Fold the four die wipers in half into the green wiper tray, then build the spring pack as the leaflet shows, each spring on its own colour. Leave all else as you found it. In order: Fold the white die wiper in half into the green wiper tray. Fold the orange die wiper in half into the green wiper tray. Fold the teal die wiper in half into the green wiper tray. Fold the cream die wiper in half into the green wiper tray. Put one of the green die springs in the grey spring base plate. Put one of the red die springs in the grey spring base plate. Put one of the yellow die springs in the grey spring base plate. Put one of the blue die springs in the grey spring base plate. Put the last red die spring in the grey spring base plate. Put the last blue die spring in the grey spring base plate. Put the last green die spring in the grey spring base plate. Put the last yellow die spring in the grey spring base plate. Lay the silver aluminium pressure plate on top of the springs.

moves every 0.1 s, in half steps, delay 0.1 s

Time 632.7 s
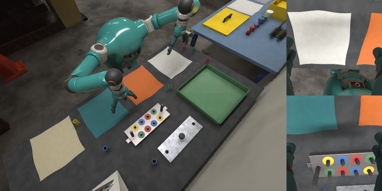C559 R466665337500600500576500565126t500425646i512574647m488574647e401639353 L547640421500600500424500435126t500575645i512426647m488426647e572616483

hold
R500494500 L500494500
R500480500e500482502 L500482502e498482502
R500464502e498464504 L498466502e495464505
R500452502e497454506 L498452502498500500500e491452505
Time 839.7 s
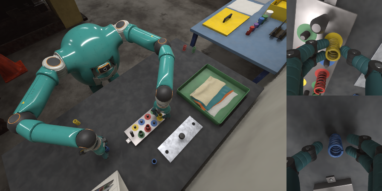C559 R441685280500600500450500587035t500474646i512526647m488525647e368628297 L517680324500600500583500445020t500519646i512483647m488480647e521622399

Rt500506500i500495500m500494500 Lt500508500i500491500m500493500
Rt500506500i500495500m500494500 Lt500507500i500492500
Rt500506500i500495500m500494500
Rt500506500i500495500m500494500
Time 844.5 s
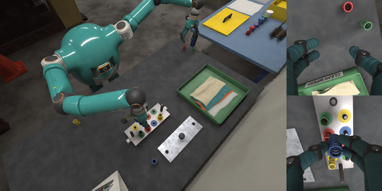C559 R494658310499600501438499579015t500483645i512513646m488517647e422616316 L574656464500600500596500527050t500534646i512467647m488467647e515607509

R567516532498494498500 L514514566502488500500
R550520522498494498500t500506498i500497499m500493498 L512522552500490500500
R533524514m500494498 L508528533
R519526506t500505499i500498499 L506532521500498500500
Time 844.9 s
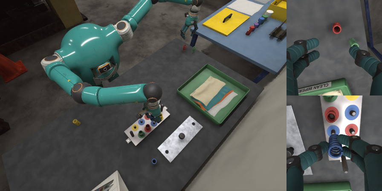C559 R506662315500600500435500576015t500483645i512512646m488517647e433617326 L577660476500600500594500534050t500534646i512467647m488467647e512607512

R508524501 L503526510
R502518500 L502518502
R500518500 L500520500
R500522500 L500526498
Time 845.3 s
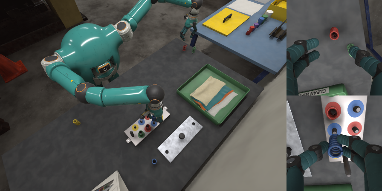C559 R507667316500600500435500576015t500483646i512512646m488517647e434620326 L578666477500600500594500534050t500534646i512467647m488467647e511607512

R498526500e495506491 L498528500
R498524500 L498526500
R498518500 L500520500
R500514500 L500514500e502508502
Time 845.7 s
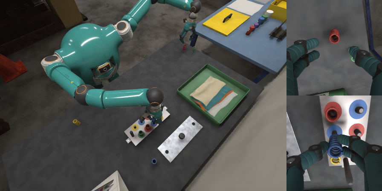C559 R507672316500600500435500576015t500483646i512512646m488517647e433622325 L577671477500600500594500534050t500534646i512467647m488467647e511607512

R500508500 L500508498
hold
hold
hold
R502502498 L501508506
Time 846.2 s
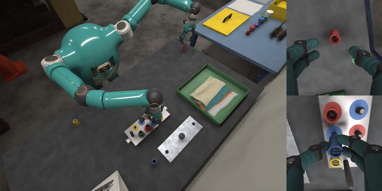C559 R507673316500600500435500576015t500483646i512512646m488517647e433622324 L577672477500600500594500534050t500534646i512467647m488467647e512608513

R502504498 L501516510
R502506498 L501524506
R502508498 L500530500
R500512500 L500534498
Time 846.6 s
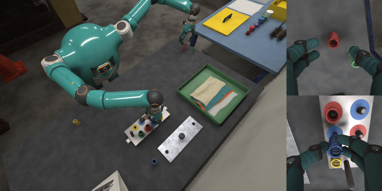C559 R507674315500600500435500576015t500483646i512512646m488517647e433623325 L578676478500600500594500534050t500534646i512467647m488467647e512608513

R498516500 L500532500
R500518498 L500528500
R500518500 L500524500
R500516502 L500518502
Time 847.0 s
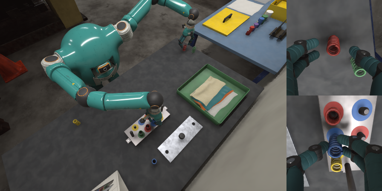C559 R507678315500600500435500576015t500483646i512512646m488517647e433625325 L578683478500600500594500534050t500534646i512467647m488467647e513608512

R500510500 L500512502
R502504500 L500506500
hold
R500500500
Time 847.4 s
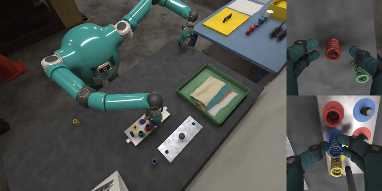C559 R507680315500600500435500576015t500483646i512512646m488517647e433626325 L578685478500600500594500534050t500534646i512467647m488467647e513608512

hold
Rt500504499i500499500m500495499 Lt500495500i500504500m500504500
Rt500501500i500499500m500498500 Li500505500m500505500
Rt500499500i500501500m500501500 Lt500495500i500505500m500505500
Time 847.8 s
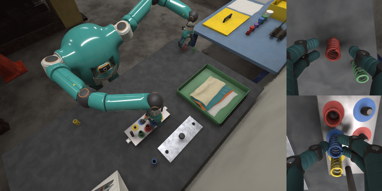C559 R507680315500600500435500576015t500483646i512513646m488518647e433626324 L578685478500600500594500534044t500531646i512469647m488470647e513608512

Rt500498500i500502500m500502500 Lt500494500i500505500m500505500
Rt500497500i500504500m500503500 Lt500494500i500505500m500505500
Rt500496500i500505500m500504500 Lt500494500i500505500m500505500
Rt500492499i500511500m500508499 Lt500494500i500505500m500505500
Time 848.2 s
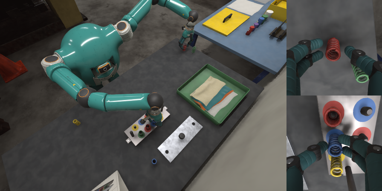C559 R507680315500600500435500576022t500479646i512516646m488521647e433626324 L578685478500600500594500534032t500524646i512475647m488475647e513608512

Ri500510500m500506499 Lt500494500i500505500m500505500
Lt500494500i500505500m500505500
Rt500498500i500504500 Lt500494500i500505500m500505500
Lt500494500i500505500m500505500
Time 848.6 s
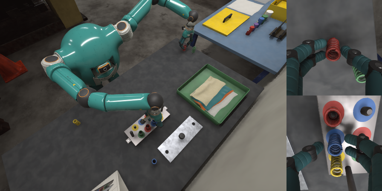C559 R507680315500600500435500576036t500473645i512525646m488526646e433626324 L578685478500600500594500534020t500518646i512481647m488480647e513608512

Lt500499500i500505500m500501500
Li500505500
Li500505500
Li500506500
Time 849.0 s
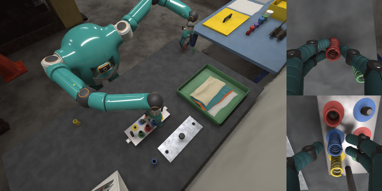C559 R507680315500600500435500576036t500473645i512526646m488526646e433626324 L578685478500600500594500534017t500518646i512486647m488481647e513608512

Lt500495498i500502499m500504499
Lt500491497i500503498m500506498
R500498500 L500498500t500493497i500502498m500505498
R500486502 L500486500i500503498m500505498
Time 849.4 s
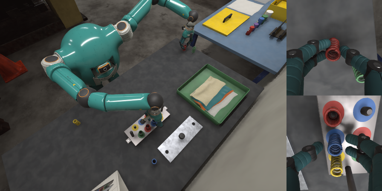C559 R507679315500600500435500576036t500473645i512526646m488526646e433626324 L578685478500600500594500534015t500516646i512486647m488481647e513608512

R500468502 L500468500t500494498i500504498m500506498
R500446500500502500500 L496442498e489500509
R496432496500504500500 L491424493e487500511
R495434491500508498500 L486420478e493498505
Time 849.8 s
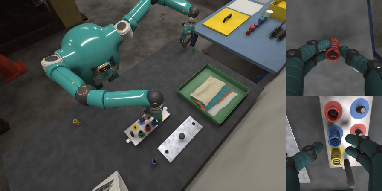C559 R507669315500600500436500577036t500473645i512526646m488526646e434620326 L577674478500600500594500534015t500516646i512486646m488481647e511608513

R496446485498514496500 L482426464t500493497e500496498
R496470479499522494500 L479446453502504500500t500492497i500505498m500507498e505498495
R495488473497526492500 L476464445502508500500t500491497i500506498m500508498
R496492467497528490500 L472474432500512500500
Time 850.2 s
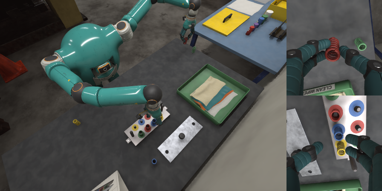C559 R506661311505600498449504586036t500473645i512526646m488526646e431616323 L572661468501600500595499532015t500516645i512486646m488481647e512607512

R496494465497530488500 L463478421500512502500
R494496461497530488500 L456482412500510502500
R495496457497528490500 L451486406500510500500
R497498457497528490500 L449490403500512500500
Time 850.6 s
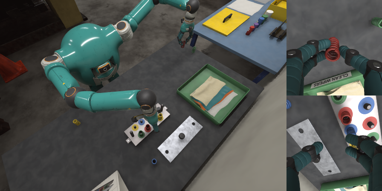C559 R505660302513599494470509595037t500473645i512526646m488526646e426617319 L563657449501600501597499523015t500516646i512486646m488481647e517606507

R499500458495528489500 L451494406498512502500
R497500457495528489500 L450496408498510502500
R495498459497530488500t500495500i500505500m500505500e476492483 L452496412500510500500
R494498461497528488500t500493500i500507500m500507500e480498484 L454496414500512500500
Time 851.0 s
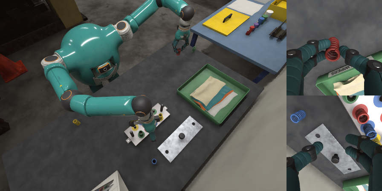C559 R505660293519597488492513599038t500472645i512527646m488527646e422616315 L552656429501600501599499515015t500515646i512486646m488481647e525607498

R497498459499528488500e483504488 L455496416498512502500
R498502462502528486500e485508486 L455496416500512502500
R496502461502528486500e482504486 L455498416500512500500e534500430
R496502461502528486500 L453498416500512500500
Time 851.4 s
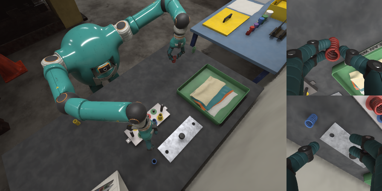C559 R504660284526595484515513598050t500466645i512533646m488533646e418618312 L542655410500600501600500506015t500515646i512486646m488481647e533608483

R499498460502528484500 L451494416498512500500
R498504462502526484500 L453498418500512500500
R498506462502526486500 L455498418500514500500
R499506460504528486500 L455500418498512500500
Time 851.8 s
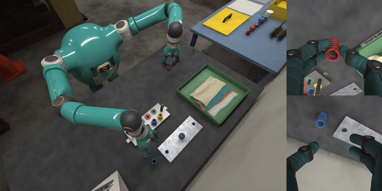C559 R504660275532592479536508593050t500466645i512533646m488533646e415619310 L532654392501600501600499496015t500515646i512486646m488481647e539609465

R498506462504528484500 L453502418498512500500e506498414
R498506466502524486500 L453504418500512502500e500496411
R498508470501520490500 L451504418500512502500e495498409
R499518476503516492500 L455500420498512500500
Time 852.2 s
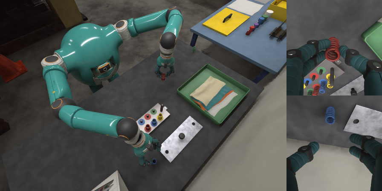C559 R504661268537589475553502585050t500466645i512533646m488533646e414621309 L521655374500600501599500487015t500516646i512486646m488481647e539608445

R500528484502510496500 L457496420498512500500
R501522490 L457494417498512500500
R500518496 L456498412500512500500
R502518498 L456502410500512500500
